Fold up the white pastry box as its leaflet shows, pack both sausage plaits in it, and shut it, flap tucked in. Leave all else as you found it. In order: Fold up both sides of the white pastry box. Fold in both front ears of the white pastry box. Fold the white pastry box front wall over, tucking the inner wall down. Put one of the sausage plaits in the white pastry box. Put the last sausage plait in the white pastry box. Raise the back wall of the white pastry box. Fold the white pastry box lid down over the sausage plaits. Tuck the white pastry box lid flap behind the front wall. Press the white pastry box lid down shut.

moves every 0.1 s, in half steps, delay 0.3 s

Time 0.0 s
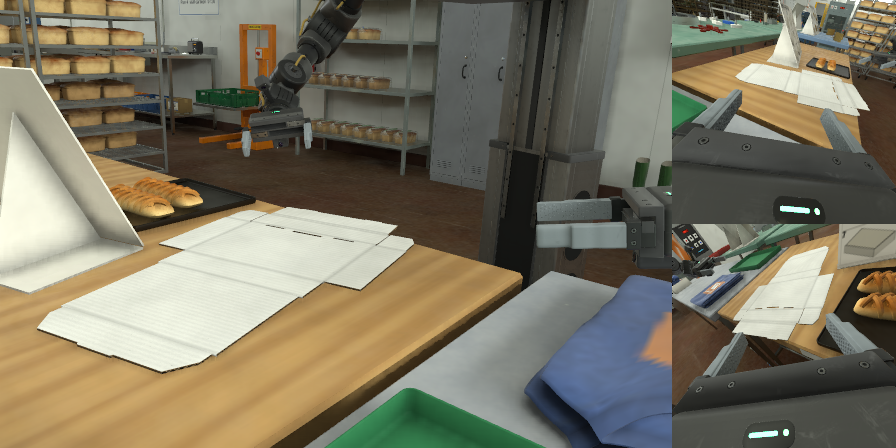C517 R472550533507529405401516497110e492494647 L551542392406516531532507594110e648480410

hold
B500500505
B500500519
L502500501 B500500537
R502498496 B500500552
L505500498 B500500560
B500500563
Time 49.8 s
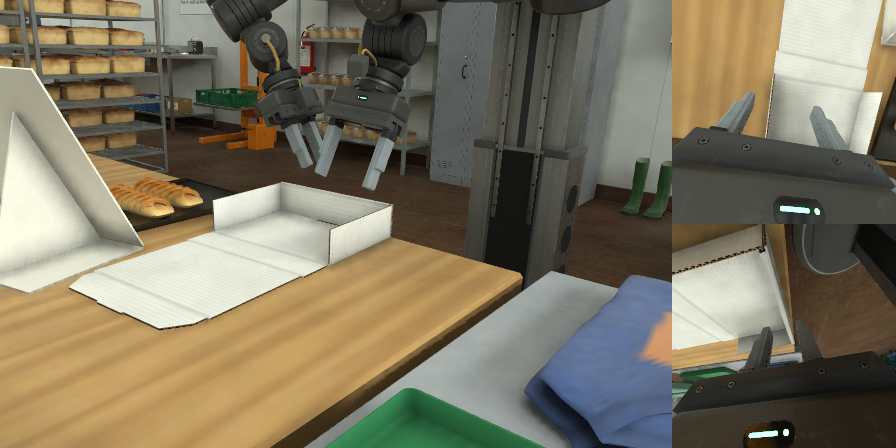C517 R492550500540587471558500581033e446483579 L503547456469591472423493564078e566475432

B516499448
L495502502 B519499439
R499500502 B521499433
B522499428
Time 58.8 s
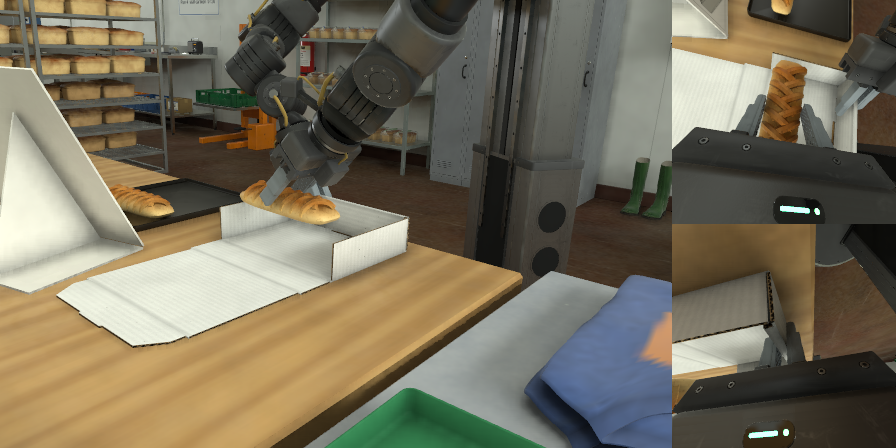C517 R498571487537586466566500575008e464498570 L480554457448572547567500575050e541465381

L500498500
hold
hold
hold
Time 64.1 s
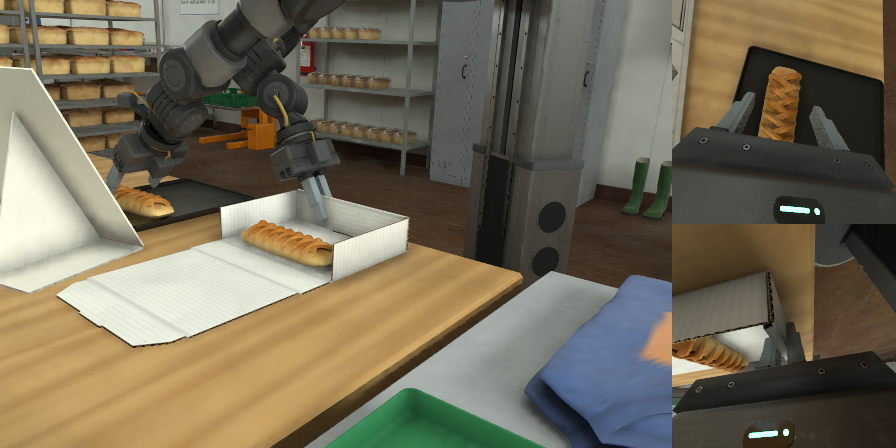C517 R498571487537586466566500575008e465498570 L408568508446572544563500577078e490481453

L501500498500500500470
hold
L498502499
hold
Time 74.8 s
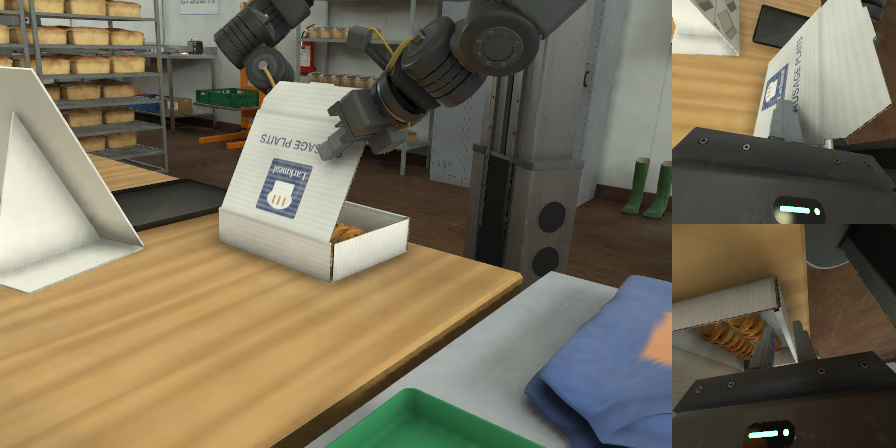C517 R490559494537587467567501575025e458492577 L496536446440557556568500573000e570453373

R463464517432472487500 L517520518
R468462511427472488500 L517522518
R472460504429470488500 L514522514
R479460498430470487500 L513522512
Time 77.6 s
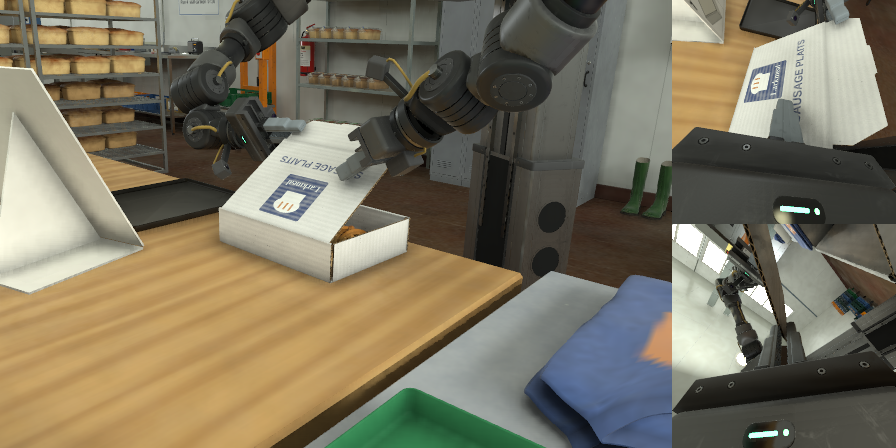C517 R488535491583490445538582543003e458491572 L502544453440557556568500573000e567461375

R506516507458500539500 L502494496
R506520507447500550500 L500490496
R506520507444500553500 L496490494500500500518
R502522505444500553500 L486498492503500493500
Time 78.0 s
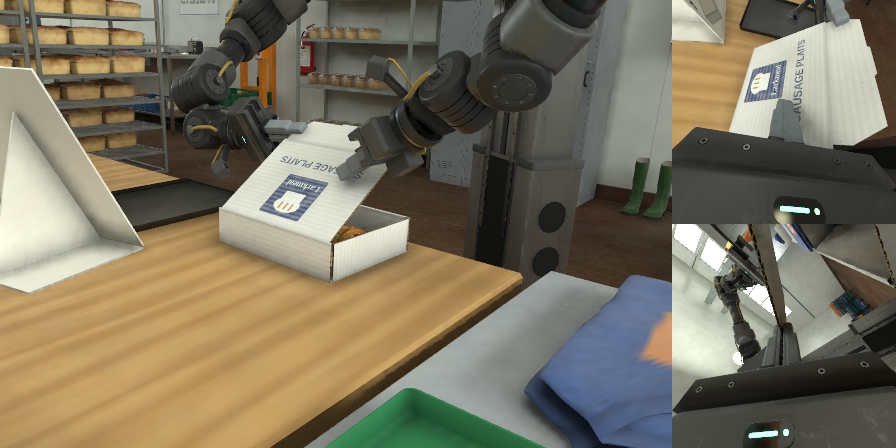C517 R488535492584491446534586538002e457490573 L502544453440557556568500574000e568460375

R501522503445498551500 L476508490506500485540
R500522500447498552500 L456520486511502474540
R498520499447500552500 L443532481515502463540
R496520498444500553500 L434536477517502457540
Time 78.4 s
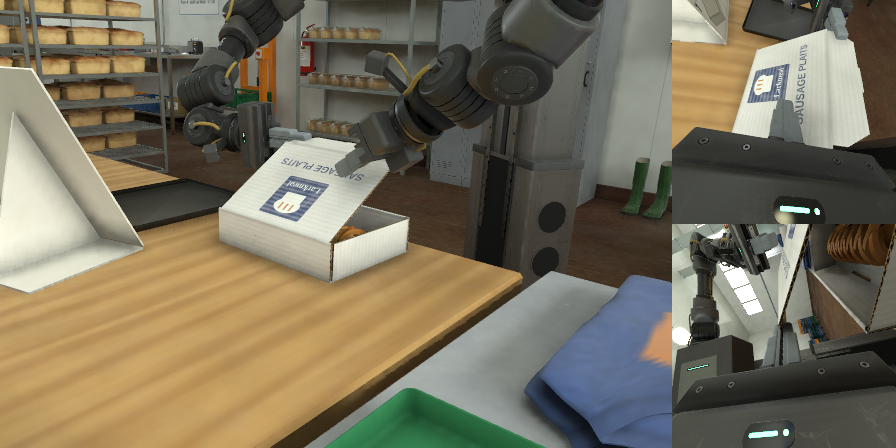C517 R489540493585500448501600500002e455488575 L502542451441558556567498574000e568459374

R494520498444500553500 L437536481516502457540
R493518495445500551500 L452526491513502469540
R494516493445500551500 L469518502510500480540
R492514493444500553500 L485512511509500489500
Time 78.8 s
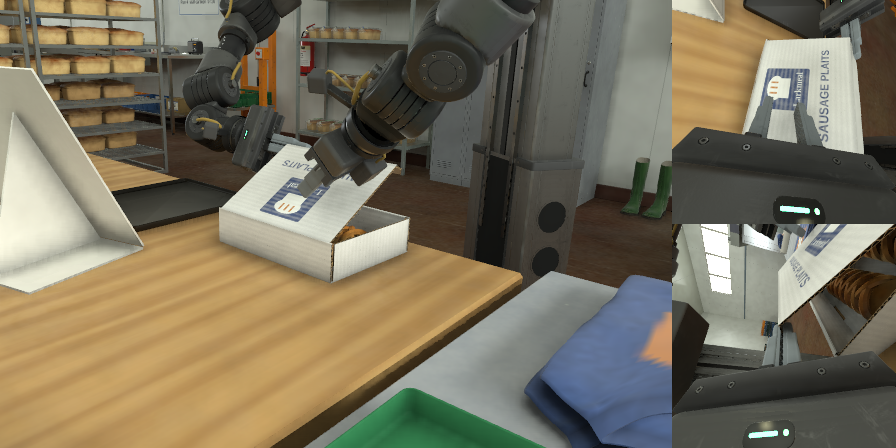C517 R489544493584509446466586462002e453486577 L491548447455564563565475572038e555458375

R492512493445500551500 L491510516509500493500
R494512493448500548500 L492510519509500495500
R495514496452500543500 L492512520
R500524500465500533500 L493516523497500501500e480512511
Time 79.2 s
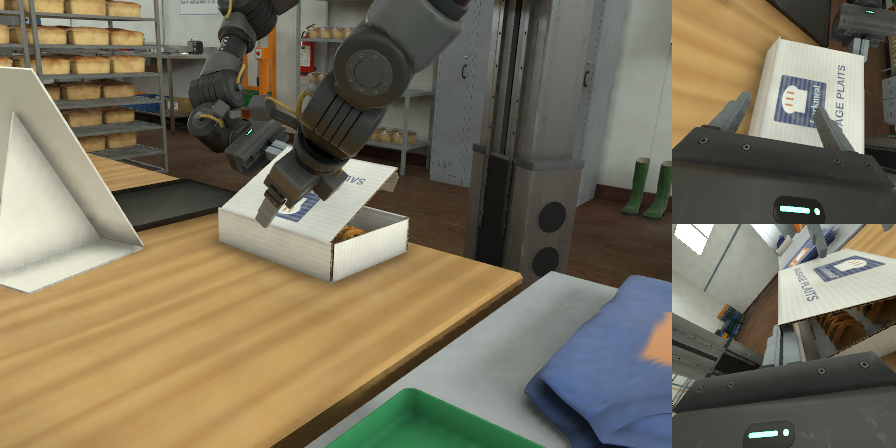C517 R487548491580515441442547434002e452485578 L483553447467564569560457568092e545460378

R506532507478500521500 L495522524494500504500e480512511
R507538509487500512500 L494522526491500505500
R507538509493500506524 L495522524491500505500
R505524504 L496514516
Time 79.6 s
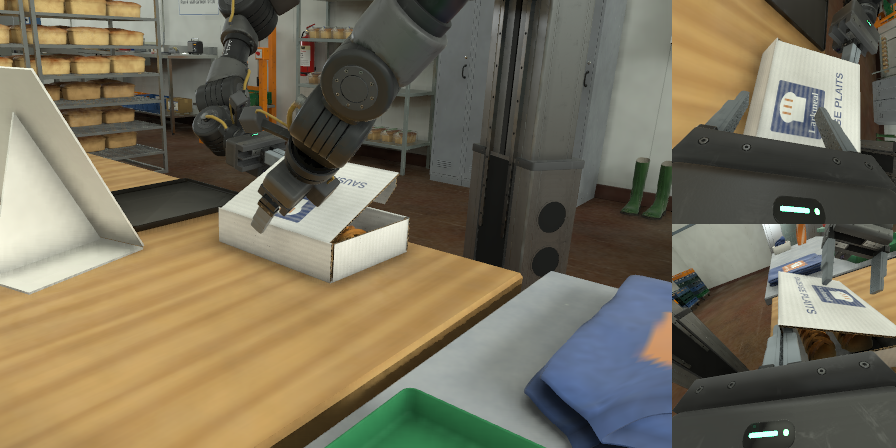C517 R486551490575518436434504425002e453486579 L482555451468562571559454566092e541463381

hold
hold
hold
hold
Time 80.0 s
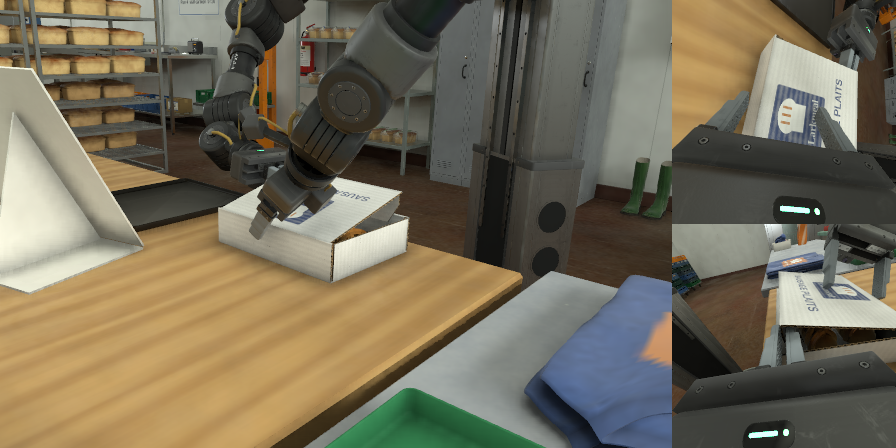C517 R488558492574517435434496425022e456491578 L480560456466565568560459568092e538466383

R479494520
R463490539
R474492554
R505498556502502501500
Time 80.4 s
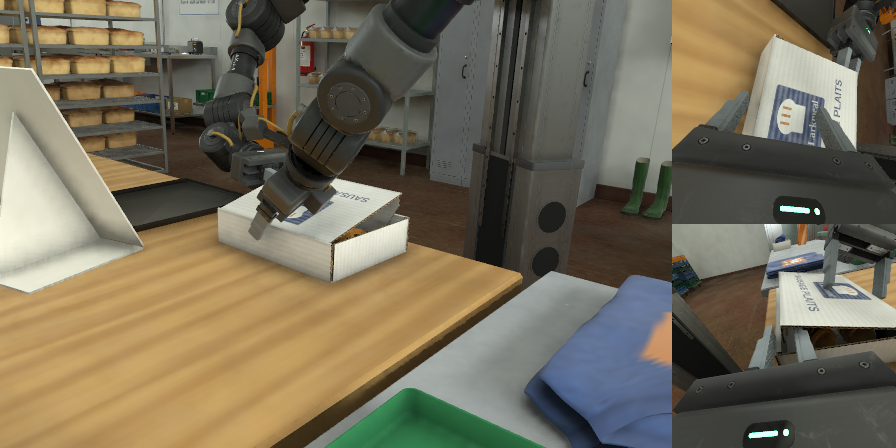C517 R486558493574517435434496425026e456490579 L480560455466565568560459569092e538467383

R538512546509514506500
R560526529516526509500
R568538504521534511500
R563546478525536512500
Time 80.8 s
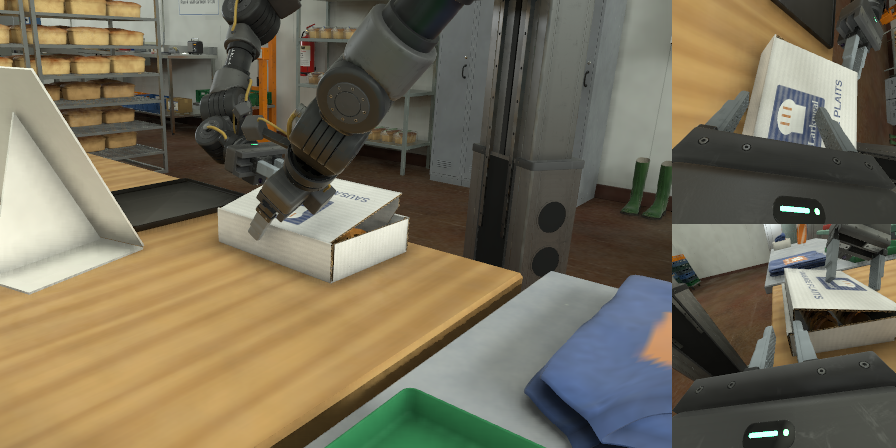C517 R484558502572519433433496426026e453487586 L480560455466565568560459569092e538466383

R545546454529540514500
R524540441529540514500 L501502498497500501488
R508524458518528509500 L505504504494500504500
R502510484507512505500 L510510508489502506500
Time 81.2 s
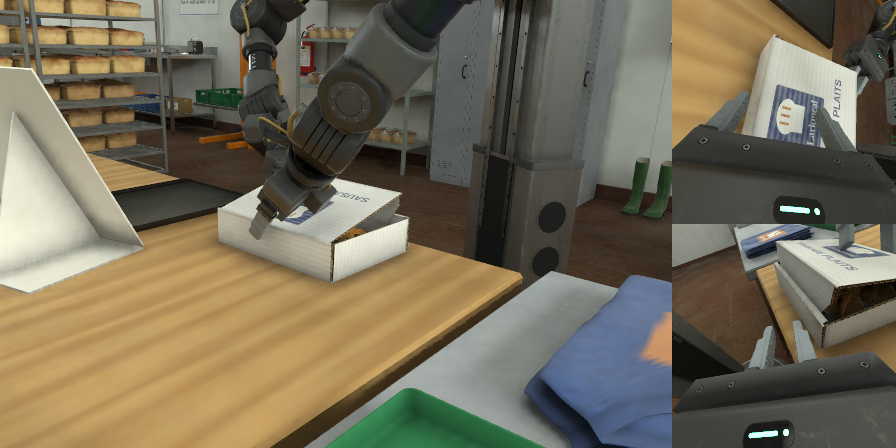C517 R497566502552536423417500444026e455490597 L480560456466565568560459569092e538466383

L509514510480502511500
L506516507476502516500
L503510503482500512500
hold
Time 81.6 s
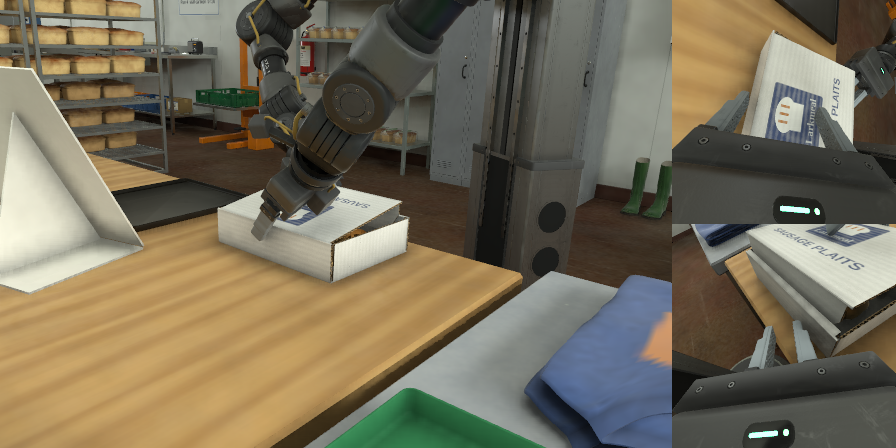C517 R500570495537547420409500458026e459495595 L481561456465568564562465570092e538467383

hold
hold
hold
hold
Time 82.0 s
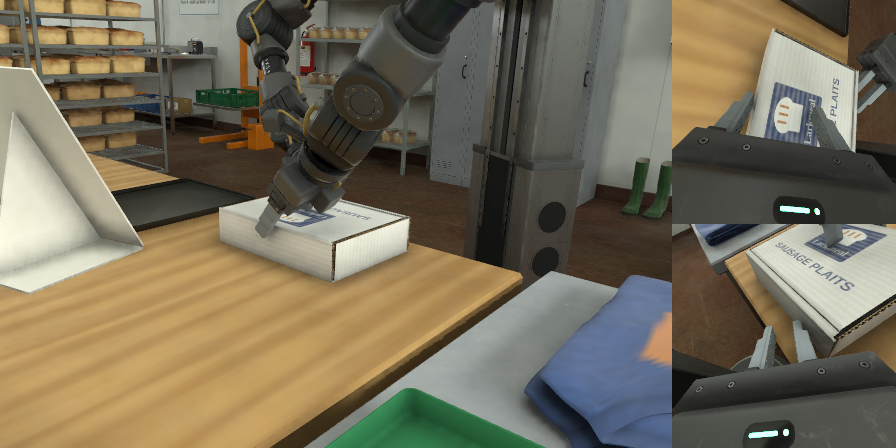C517 R500570495537547420409500458026e459495595 L482562457460571557564477573080e538467383

R504500506 L495496496
R505496515 L496484490499498502530
R481482536506498502500 L516458476495486507500
R450464553509498504500 L547436465493472512500
R432456554509498504500 L574434461492468514500
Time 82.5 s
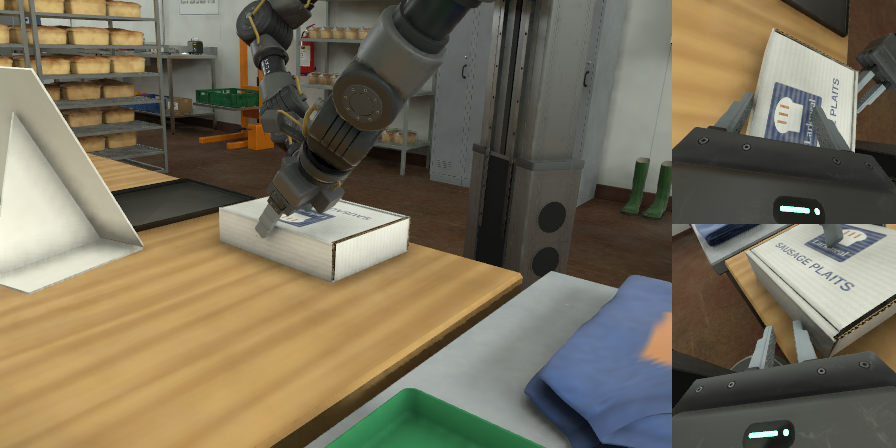C517 R500570495537547420409500458026e459495595 L481562457460571558564477573081e538467383

R432458544509498504540 L588444460493470512500
R433460533507498503540 L592454460494474510500
R428462529507498503540 L597460458494476510500
R430466528507498503540 L597464458494476510500e607474492
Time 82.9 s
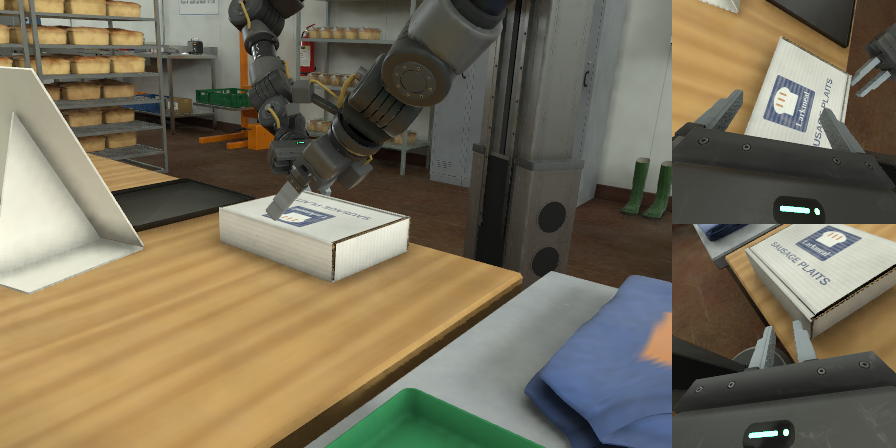C517 R491564504536551422409500457026e453485603 L490551451447571547553484583110e554462377

R432466524507498503540 L597468458493474512500e600478498
R434468523509498504540 L593474452492472514500e588488506
R439472518509498504533 L587480447492470514500
R461482512506498502500 L557488461494478510500
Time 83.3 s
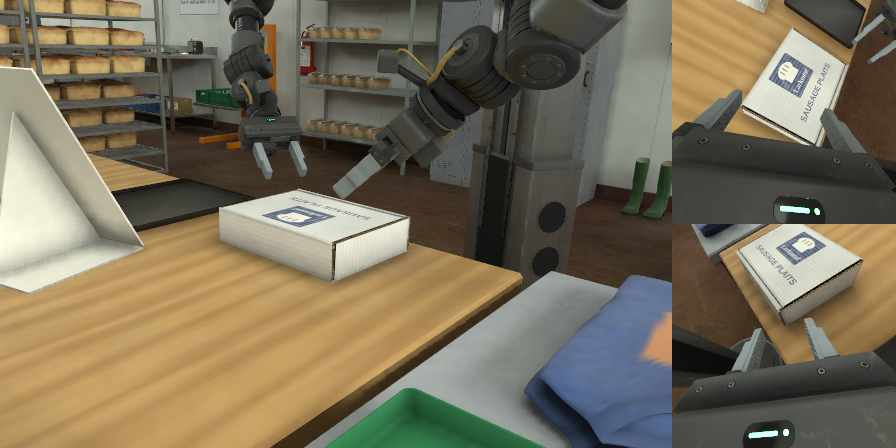C517 R477556510536557426410500456063e447473608 L510542443435569533538492592110e578457374

L525496480
R497500501
hold
L499500502
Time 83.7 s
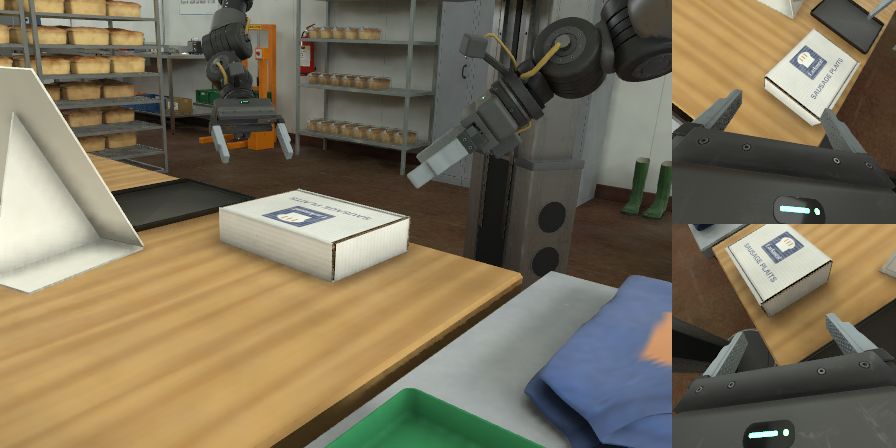C517 R465550514535561429411500455110e443464609 L527538433425565515520500598110e592455375

hold
hold
hold
hold
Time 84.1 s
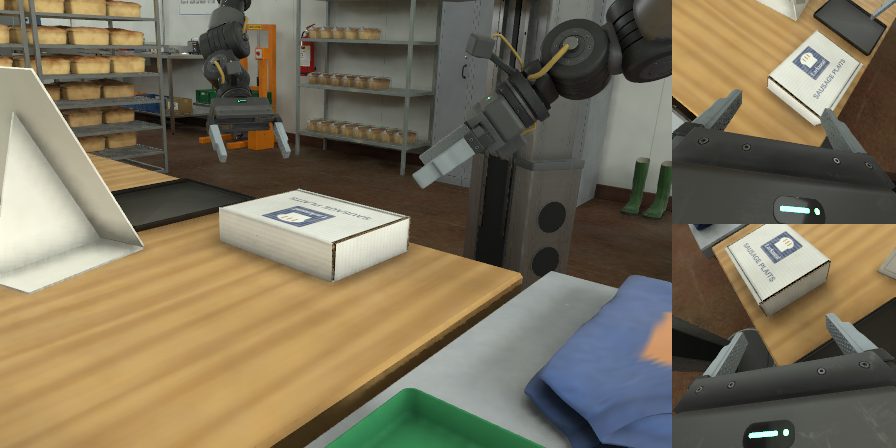C517 R464550514536561429411500455110e443464609 L527538433425564515520500598110e592455375

hold
hold
hold
hold
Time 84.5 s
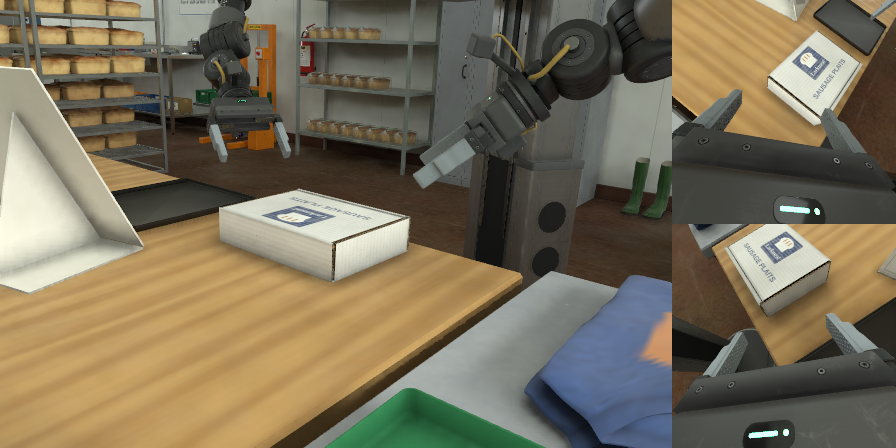C517 R464550514535561430411500455110e443464609 L527538433425564515520500598110e592455375

hold
hold
hold
hold
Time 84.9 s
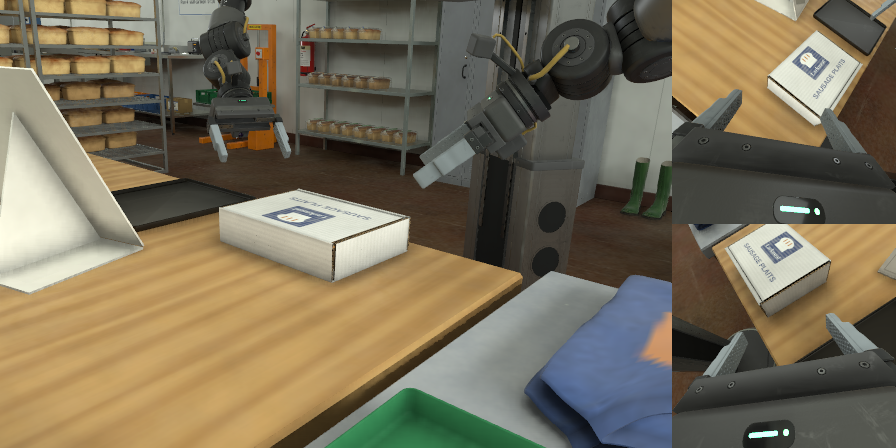C517 R465550514535561429411500455110e443464609 L527538433425564515520500598110e592455375

done
